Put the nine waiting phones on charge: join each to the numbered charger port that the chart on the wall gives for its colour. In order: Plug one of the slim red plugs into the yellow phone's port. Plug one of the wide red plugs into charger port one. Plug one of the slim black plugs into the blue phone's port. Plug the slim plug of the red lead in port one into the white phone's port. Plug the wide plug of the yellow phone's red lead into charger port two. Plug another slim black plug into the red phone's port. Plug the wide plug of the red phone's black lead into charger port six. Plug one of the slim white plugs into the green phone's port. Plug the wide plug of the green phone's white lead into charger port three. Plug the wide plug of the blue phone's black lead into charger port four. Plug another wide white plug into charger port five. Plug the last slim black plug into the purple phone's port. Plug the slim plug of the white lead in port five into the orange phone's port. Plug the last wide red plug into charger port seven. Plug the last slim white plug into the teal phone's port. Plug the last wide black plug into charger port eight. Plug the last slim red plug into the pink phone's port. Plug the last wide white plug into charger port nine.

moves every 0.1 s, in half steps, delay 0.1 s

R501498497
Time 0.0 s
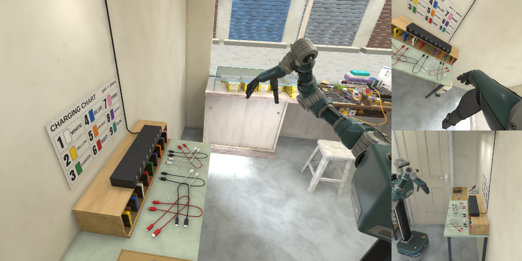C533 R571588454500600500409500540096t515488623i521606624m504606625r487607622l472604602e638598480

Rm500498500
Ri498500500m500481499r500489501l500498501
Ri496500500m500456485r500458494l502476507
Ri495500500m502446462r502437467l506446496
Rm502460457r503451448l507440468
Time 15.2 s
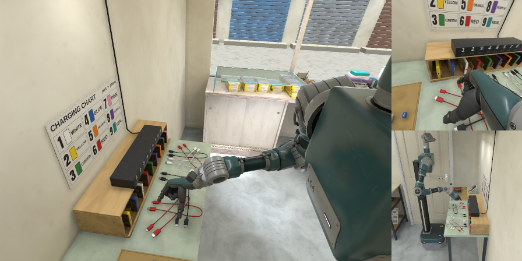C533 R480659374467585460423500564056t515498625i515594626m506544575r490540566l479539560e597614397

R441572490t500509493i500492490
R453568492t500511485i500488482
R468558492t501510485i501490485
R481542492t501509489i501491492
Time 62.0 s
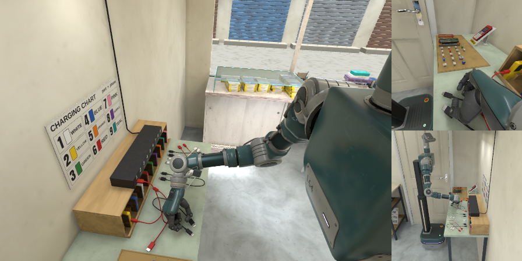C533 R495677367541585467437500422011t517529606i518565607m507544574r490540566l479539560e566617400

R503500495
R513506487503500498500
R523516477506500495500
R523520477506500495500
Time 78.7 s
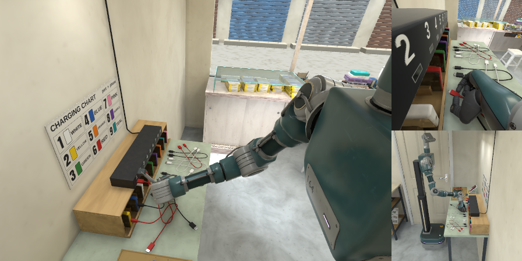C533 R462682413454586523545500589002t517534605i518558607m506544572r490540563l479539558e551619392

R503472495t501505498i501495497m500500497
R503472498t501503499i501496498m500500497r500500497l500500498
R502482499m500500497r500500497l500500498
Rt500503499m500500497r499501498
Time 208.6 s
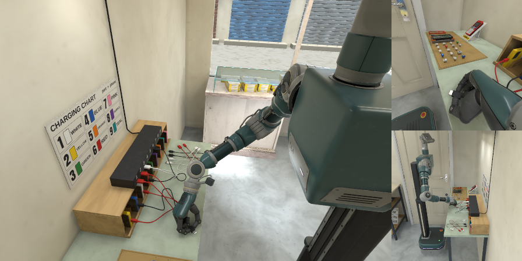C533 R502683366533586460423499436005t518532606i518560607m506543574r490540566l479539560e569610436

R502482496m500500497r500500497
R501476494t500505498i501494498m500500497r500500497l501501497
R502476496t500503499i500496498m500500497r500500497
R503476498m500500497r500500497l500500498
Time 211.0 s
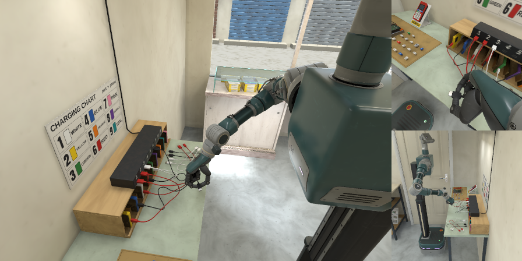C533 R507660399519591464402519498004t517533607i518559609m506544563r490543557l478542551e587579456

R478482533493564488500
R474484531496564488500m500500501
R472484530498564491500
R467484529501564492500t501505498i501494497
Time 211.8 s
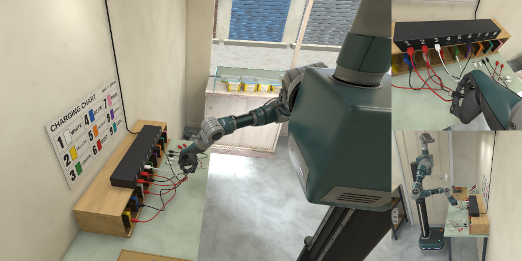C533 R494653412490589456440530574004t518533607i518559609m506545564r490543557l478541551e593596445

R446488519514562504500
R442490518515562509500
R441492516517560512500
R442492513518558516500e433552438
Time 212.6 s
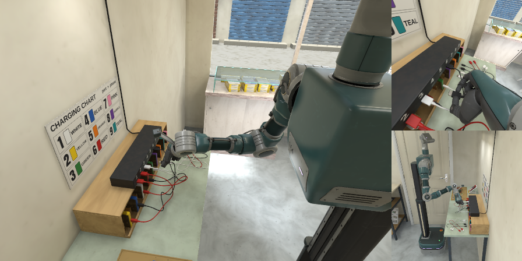C533 R469650421454589498510508599005t518533607i518559609m506545563r490543556l478542551e569621420

R462498500506510508500t500504498i501495498
R477498500m500499501r500499501l501499501
Rm500499502
Rr500499502
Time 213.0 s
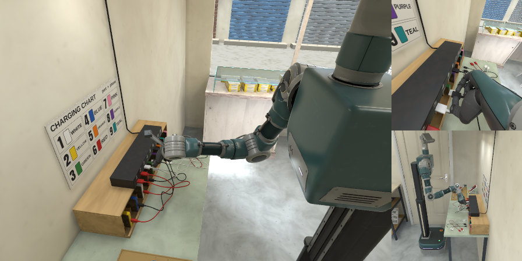C533 R462650422450586504517505598004t518533607i518559609m506545563r490543556l478541551e562623415

R503498498
hold
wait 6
R494498499500502500500
R486498501
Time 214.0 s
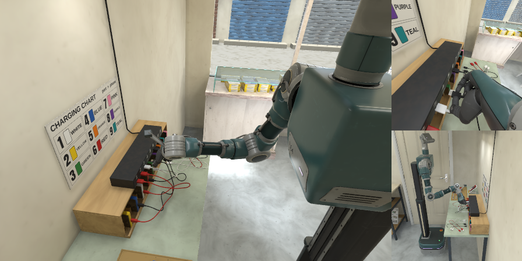C533 R462649422449586504517505598004t518533607i518559609m506544565r490542558l479541552e562623415

R483496501500502500500
R487498500
R492498499
R493500498
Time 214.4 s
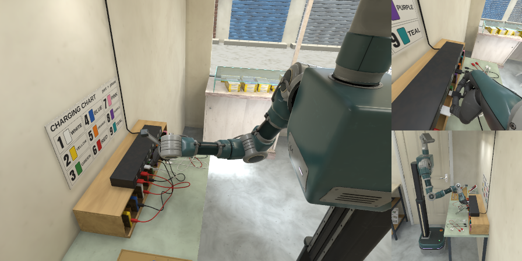C533 R459649422450586505518505598004t518533607i518559609m506544565r490542558l479541552e558623414

hold
R498500497
R499500498m500500501l500500501
R497502500
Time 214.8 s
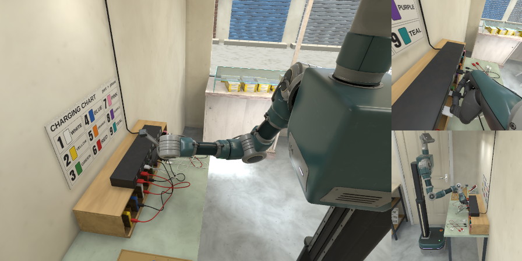C533 R458649423450586505518505598004t518533607i518559609m506544565r490542558l479541552e557623414

R499504498t501505498i501494497
R499504498t501506498m500500499r500500499l500500499
Rt501506497i501493496m500500498r500501498
R499502498t501507497i501492496
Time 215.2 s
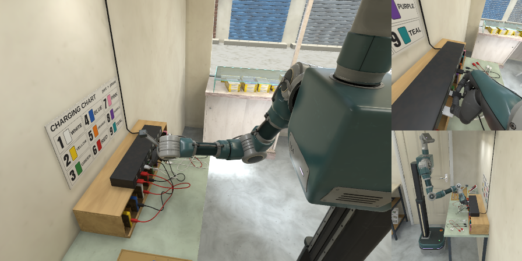C533 R458650423450586505518505598004t517533607i518559609m506544565r490542558l478541553e557623414

R499500498t502508496l500501499
R496496498i502492495m500501499
hold
R492496496t502508497e491496505
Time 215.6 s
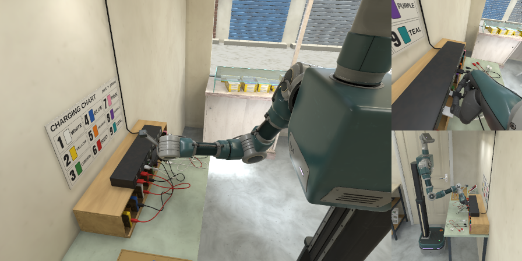C533 R458650423450586505518505598004t517533606i518559609m506545563r490543556l478542551e557623414

R492498496
hold
hold
hold
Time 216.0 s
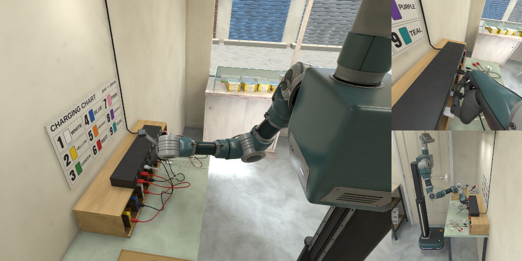C533 R458650423450586505518505598004t516533606i519560608m506545563r490543556l478542551e556622414

hold
hold
hold
hold
hold
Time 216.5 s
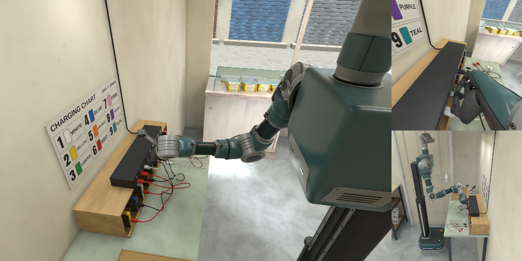C533 R457650423450586505518505598004t517533606i519559608m506545563r490543556l478542551e556622414

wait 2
R503500498
R508500497t504508496i501491496
R509500498
R512498499t502506497i500494497
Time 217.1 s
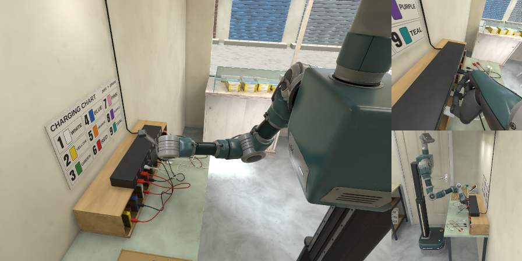C533 R458650423450586505518505598004t518533607i519559608m506545563r490543556l478542551e557622414

Rt500504498i500496498
Rm500499501r500500501l501499501
hold
Rm500499502r500499501
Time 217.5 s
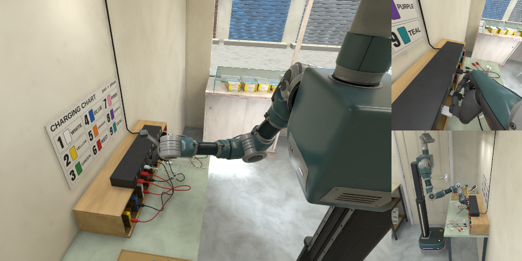C533 R459650423450586505518505598005t519533607i518559608m506545563r490543556l478542551e558622414

Rt500505498
R500500497501492502500i501495498
R499500498503484500500m500500499
R497500500
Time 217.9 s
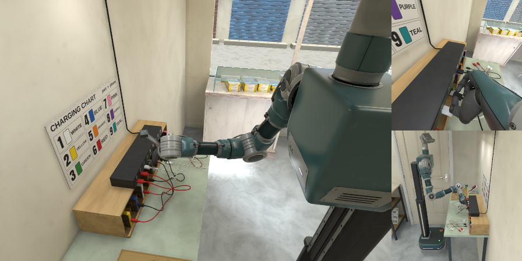C533 R459650423449586503515505599004t519532607i518559608m506544565r490542557l478541552e559622415

R496498498500494500500
R493498498
R494498499
R496500498
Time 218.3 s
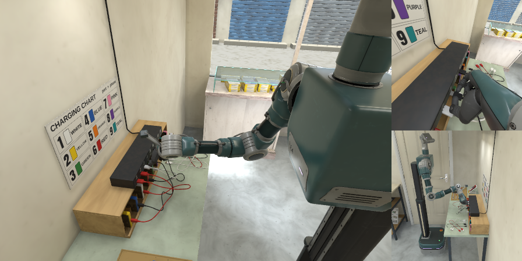C533 R458650423449586501510505599004t518532607i518559608m506544564r490542557l478541552e559622416

R495500497t501507497i501494498m500501499r499501499l500501499
R493500498t501508496i501493497
R493498498i501492496
Rt501509495r500500499
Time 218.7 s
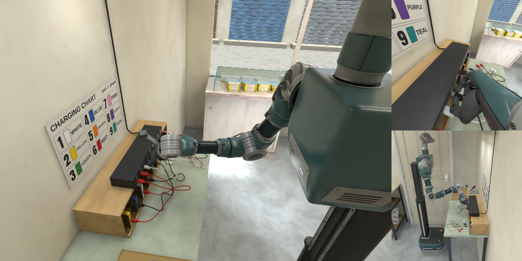C533 R457650423449586501511505599005t518533607i518559609m506545563r490543557l478542551e558622416

Rt502510495i502490495
Rt502511495
hold
hold
R505498496
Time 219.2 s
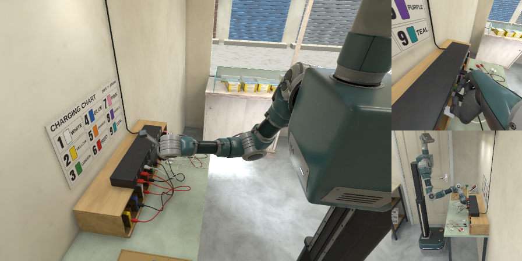C533 R457650423449586501511505599004t518533607i518559609m506545563r490543556l478542551e558622416

R518498496
R539496495t501508496i502492496e533500512
R557496495499502498500t500505497i501495497e545498518
R563498499491504492500
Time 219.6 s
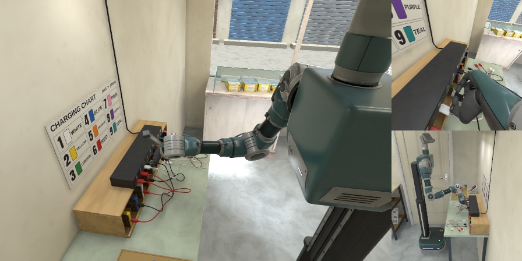C533 R461650422449586501510505599004t518533607i519559609m506545563r490543556l478542551e561622417

R559504504482508484500m500500501r500500501l501499501
R562514514470512478500
R573526521462514481500i500496498
R582540527465514504500m500499501
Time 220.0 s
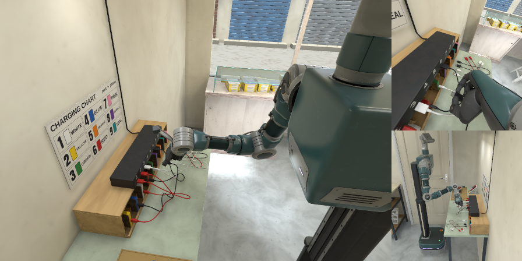C533 R474652424459591490518518597004t518533607i518559609m506545564r490543557l479541552e568622419

R590548526477516529500e639488492
R585548520492524545500i501495498
R570542511503532549500
R558544502512540547500i501494497
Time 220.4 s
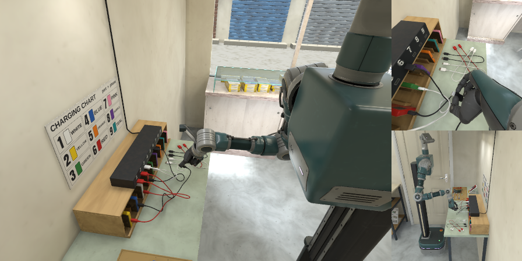C533 R491661429440579485525536590004t518533606i518559609m506544565r490543557l479541552e593620416

R552548497514548540500t500506497i501493496m500501499r500500499
R545550490514554524500t500507497l500501499e523522375
R537550486512558506500t501508496i502492495m500501499
R523544484509556483500t501509496i502491495m500500499
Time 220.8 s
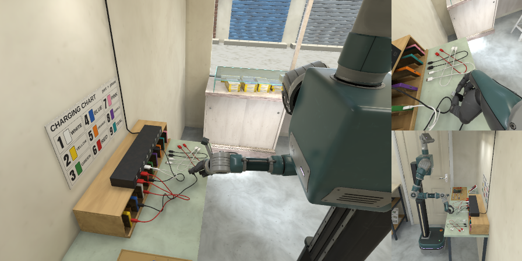C533 R501670430424563515546536581004t518533606i518559609m506545564r490543557l478542551e607622394

R512536483505550465500
R500526484502542458500
R496522485501534456500e399524475
R494518489501524459500e413516493
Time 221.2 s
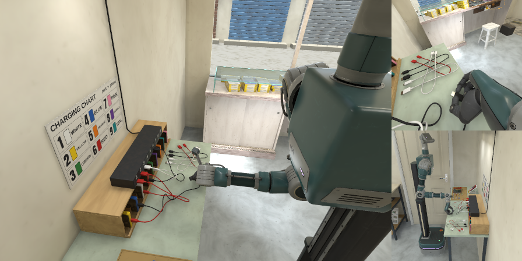C533 R504677428448576539576520562004t519533607i519559609m506545563r490543556l478542551e592629378

R494514492501516466500e429510510
R497512492500510474500t500508496i501493496r500501499e451506518
R499510496500506484500t500505497i501495497e469502522
R500508497499502493500t500504498m500500501r500500501
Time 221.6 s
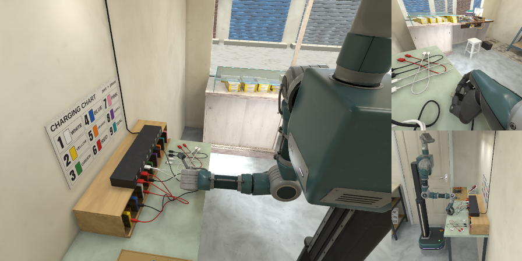C533 R504681427471585543584502554004t519533607i518559609m506545563r490543556l478542551e578631378

Ri501496498l500499501
Rt500505497i500495498
Rt500506497
Rt500507496i501494497m500500499r500500499l500501500
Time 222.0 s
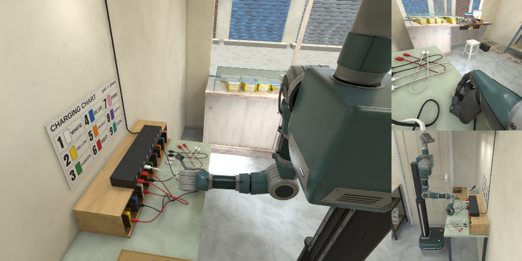C533 R504681427472586543584500553004t519533607i518559608m506545564r490543557l478541552e576631380

Rt500508496i501493497
R500500497500500500500t500509495i501492496l501501499
R500504497500506500500
R500508497500510497500
